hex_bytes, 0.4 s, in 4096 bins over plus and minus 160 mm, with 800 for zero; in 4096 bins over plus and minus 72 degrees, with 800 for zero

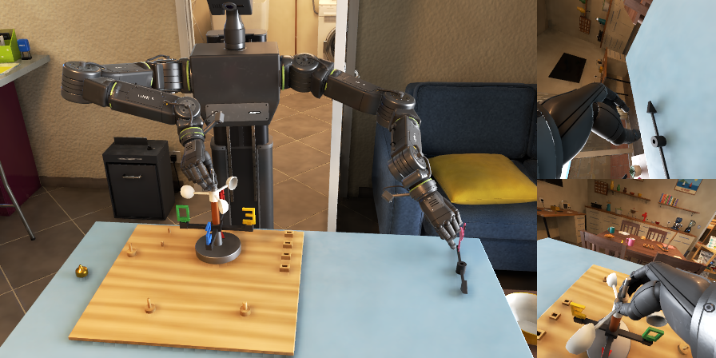R -150 584 1089, 45 87 -22, -22 -13 -97, 15, tips 13 26 104, 20 54 105, 6 53 105, -8 34 52, -18 33 47. L 406 687 979, 47 88 -3, -16 11 98, 22, tips 12 -15 105, 12 -63 105, 5 -37 62, -9 -35 54, -19 -34 48. Base. Camera 797, -1 47 88, 100 2 0

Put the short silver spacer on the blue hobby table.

8B683C6BA800800800FFF8038128008008008007F57EF7F880280A7E57FD80E7E38387C7755800800800BB28008008008008008008008008007FD80C80880F805813800800800
